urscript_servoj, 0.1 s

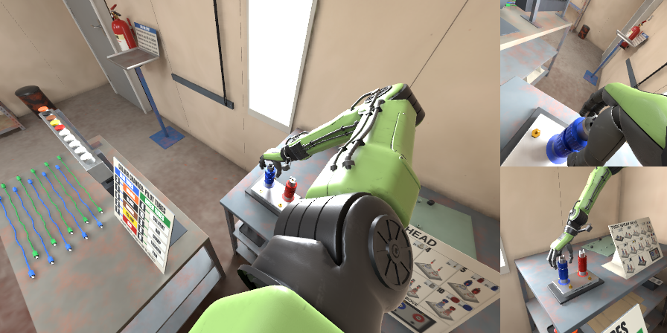R joints -53 89 89 -2 92, 354 -534 974, 0 0 -100, 100 -8 0, 61, tips 15 9 124, 24 84 126, 6 85 126, -10 40 66. Torso joints 883. Base. Head -52 50. Camera 97 -62 1633, 40 -51 -77, -79 -61 0
servoj([-0.9306, 1.5470, 1.5620, -0.0357, 1.6122])
rq_move(93)
set_thumb([0.015, 0.009, 0.124])
set_index([0.024, 0.084, 0.126])
set_middle([0.006, 0.085, 0.126])
set_ring([-0.010, 0.040, 0.066])
set_torso([0.883])
set_base([0.000, 0.000, 0.0000])
set_head([-0.9089, 0.8729])

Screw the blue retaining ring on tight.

servoj([-0.9210, 1.5416, 1.5284, 0.0620, 1.4800])
rq_move(92)
set_index([0.024, 0.085, 0.126])
set_ring([-0.010, 0.041, 0.065])
set_torso([0.881])
set_base([0.000, 0.000, 0.0004])
